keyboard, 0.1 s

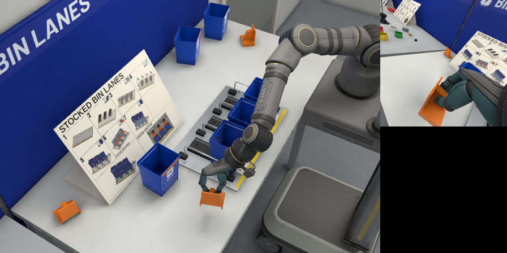R 53 1048 703, -6 94 -34, -98 0 18, 9, tips 13 27 104, 18 49 105, 3 48 105. Base. Camera 1159, -1 74 68, 100 1 0

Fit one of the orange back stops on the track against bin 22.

> a16 r15 w9 q4 x9
